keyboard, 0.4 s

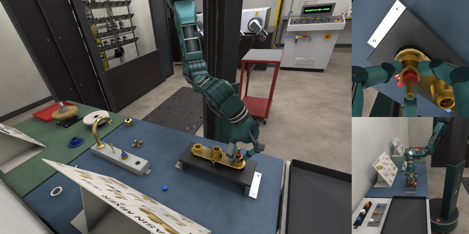R 168 451 423, 0 100 0, -94 0 33, 25, tips 0 -21 152, 17 10 151, -18 11 152. Base. Camera 568, -6 54 84, 99 10 0

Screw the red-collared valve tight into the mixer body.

> q6 z6 thumb 0 -5 1 index 5 3 2 middle -6 4 1
